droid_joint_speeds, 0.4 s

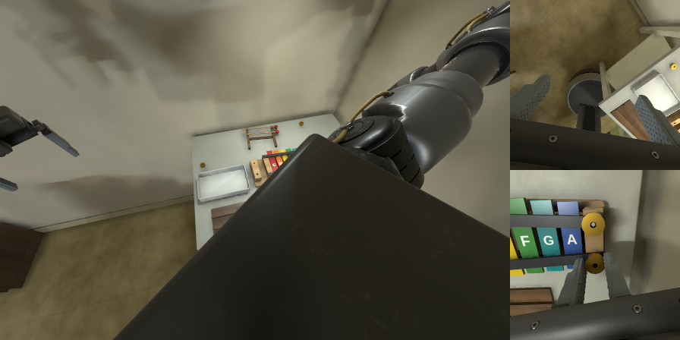R joints 39 110 -107 90 -24 16 -79, 67 -752 84, 0 0 -100, -41 -91 0, 24. L joints 117 6 -109 71 -84 31 152, 590 102 373, 0 0 -100, 0 -100 0, 110. Torso joints 785. Base. Head -49 57. Camera 96 -52 687, 36 -41 -84, -75 -66 0

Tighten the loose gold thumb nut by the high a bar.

[0.42, 0.05, -0.13, -0.01, -0.29, -0.06, 1.84, 0.65, 0.00, 0.00, 0.00, 0.00, 0.00, 0.00, 0.00, 0.00, -0.001, 0.000, 0.000, 0.000, 0.00, 0.00]
